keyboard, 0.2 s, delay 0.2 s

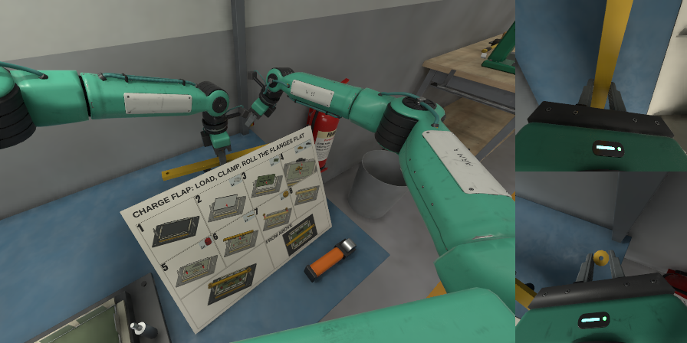R -26 432 703, -48 85 23, 44 0 90, 28. L -117 449 495, 0 100 0, 39 0 -92, 28. Base. Head -10 45. Camera 1398, 0 71 70, 100 0 0

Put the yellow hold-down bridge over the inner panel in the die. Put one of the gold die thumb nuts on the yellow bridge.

R> d1 r54 w1 x28 L> a1 r37 s35 x27
